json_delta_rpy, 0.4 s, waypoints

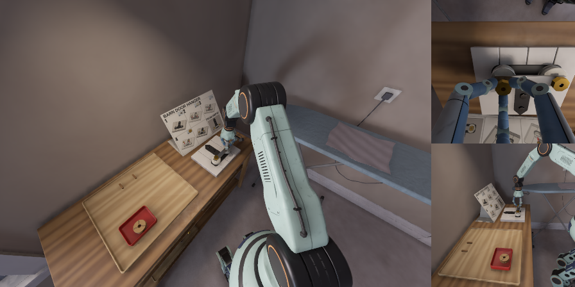R 553 -139 91, 1 0 -100, 9 100 0, 23, tips 0 -20 146, 17 10 147, -17 10 146. Base. Camera 43 177 790, 60 -27 -75, -42 -91 0

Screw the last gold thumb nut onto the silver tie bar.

{"arm": {"position": {"x": 0.0, "y": 0.0, "z": -2.5}, "grip": 0.06, "thumb": {"thumb_x": 0.0, "thumb_y": 9.2, "thumb_z": -4.0}, "index": {"index_x": -13.3, "index_y": -8.7, "index_z": -7.0}, "middle": {"middle_x": 10.5, "middle_y": -5.1, "middle_z": -4.4}}, "base": {"forward": -0.1, "left": 0.0, "turn_left": 0.0}}
